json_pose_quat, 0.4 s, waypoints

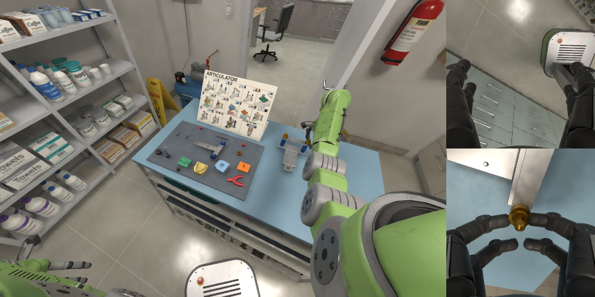R 563 -549 79, -1 -6 -100, 97 -25 0, 17, tips 18 -18 130, 18 15 131, -18 11 130, -18 -11 130. L 202 460 87, 0 0 -100, 0 -100 0, 126, tips 18 74 147, 18 -74 147, -18 -74 147, -18 74 147. Base. Head -10 50. Camera 108 -16 694, 63 -11 -77, -17 -98 0
{"right": {"position": [0.563, -0.549, 0.079], "rotation": [0.019, 0.791, 0.611, -0.024], "gripper": 0.017, "thumb": [0.018, -0.018, 0.130], "index": [0.018, 0.015, 0.131], "middle": [-0.018, 0.011, 0.130], "ring": [-0.018, -0.011, 0.130]}, "left": {"position": [0.202, 0.460, 0.087], "rotation": [0.000, -1.000, 0.000, 0.001], "gripper": 0.126, "thumb": [0.018, 0.074, 0.147], "index": [0.018, -0.074, 0.147], "middle": [-0.018, -0.074, 0.147], "ring": [-0.018, 0.074, 0.147]}, "base": [0.000, 0.000, 0.000], "head": [-0.174, 0.877]}

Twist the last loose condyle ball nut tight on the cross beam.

{"right": {"position": [0.557, -0.544, 0.079], "rotation": [0.016, 0.881, 0.472, -0.028], "gripper": 0.003, "thumb": [0.018, -0.016, 0.130], "index": [0.018, 0.009, 0.129], "middle": [-0.018, 0.009, 0.129], "ring": [-0.018, -0.009, 0.129]}, "left": {"position": [0.202, 0.461, 0.087]}, "base": [0.000, 0.000, 0.001]}
